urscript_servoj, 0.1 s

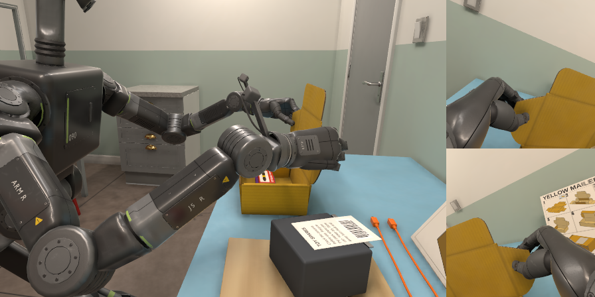R joints 55 31 -24 91 56 -39 52, 687 -142 174, 37 84 -40, 92 -26 30, 6, tips 15 35 125, 21 55 126, 4 58 125, -12 53 122, -28 53 109. L joints 56 36 -30 92 58 -35 57, 684 148 170, 37 -84 -41, -92 -26 -30, 3, tips 15 -34 125, 21 -53 126, 4 -51 126, -13 -54 122, -28 -58 110. Torso joints 182. Base. Camera 508 -766 356, -4 96 -29, 100 4 0
servoj([0.9549, 0.5400, -0.4181, 1.5964, 0.9817, -0.6892, 0.9106]) # right
rq_move(239) # right
set_thumb([0.015, 0.035, 0.125]) # right
set_index([0.021, 0.055, 0.126]) # right
set_middle([0.004, 0.058, 0.125]) # right
set_ring([-0.012, 0.053, 0.122]) # right
set_little([-0.028, 0.053, 0.109]) # right
servoj([0.9831, 0.6289, -0.5190, 1.6109, 1.0039, -0.6182, 0.9877]) # left
rq_move(247) # left
set_thumb([0.015, -0.034, 0.125]) # left
set_index([0.021, -0.053, 0.126]) # left
set_middle([0.004, -0.051, 0.126]) # left
set_ring([-0.013, -0.054, 0.122]) # left
set_little([-0.028, -0.058, 0.110]) # left
set_torso([0.182])
set_base([0.000, 0.000, 0.0000])

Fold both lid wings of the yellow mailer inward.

servoj([0.9551, 0.5391, -0.4186, 1.5952, 0.9808, -0.6888, 0.9100]) # right
rq_move(245) # right
set_index([0.021, 0.054, 0.126]) # right
set_middle([0.004, 0.054, 0.125]) # right
set_ring([-0.012, 0.052, 0.122]) # right
set_little([-0.027, 0.053, 0.109]) # right
servoj([0.9833, 0.6284, -0.5195, 1.6099, 1.0034, -0.6176, 0.9871]) # left
rq_move(255) # left
set_thumb([0.015, -0.042, 0.122]) # left
set_index([0.020, -0.047, 0.123]) # left
set_middle([0.004, -0.049, 0.124]) # left
set_ring([-0.013, -0.047, 0.122]) # left
set_little([-0.027, -0.049, 0.110]) # left
set_base([0.000, 0.000, 0.0004])
